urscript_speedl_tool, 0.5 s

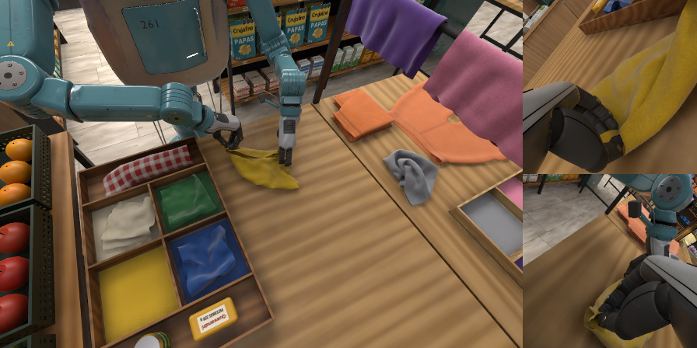R -78 547 451, 0 100 0, 91 0 42, 0, tips 12 42 123, 17 53 125, 3 52 124. L 93 616 464, 0 100 1, -5 -1 100, 13, tips 17 -42 119, 21 -69 123, 4 -73 123. Base. Camera 1379, 3 85 53, 100 -4 0

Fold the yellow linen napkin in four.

speedl(in_tool([0.000, 0.000, 0.000, 0.00, 0.00, 0.00]), a=5) # right
rq_move(255) # right
set_thumb([0.000, 0.000, 0.000]) # right
set_index([0.000, 0.000, 0.000]) # right
set_middle([0.000, 0.000, 0.000]) # right
speedl(in_tool([0.000, 0.000, 0.000, 0.00, 0.00, 0.00]), a=5) # left
rq_move(200) # left
set_thumb([-0.003, 0.021, 0.011]) # left
set_index([0.000, -0.010, 0.004]) # left
set_middle([0.000, 0.000, 0.000]) # left
set_base([0.000, 0.000, 0.000])
